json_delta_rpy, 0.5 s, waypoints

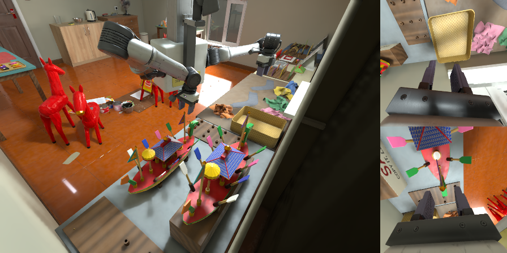R 331 -161 1055, -8 -5 -99, -94 -33 10, 45. L 380 331 1170, 0 0 -100, 0 100 0, 34. Base. Camera 975 -601 1552, -64 46 -62, 56 83 4

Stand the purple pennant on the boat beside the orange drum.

{"right": {"position": {"x": 12.5, "y": -57.5, "z": 45.0}, "rotation": {"roll": 2.9, "pitch": -1.3, "yaw": -9.6}}, "left": {"position": {"x": 0.1, "y": 0.1, "z": 0.0}}}
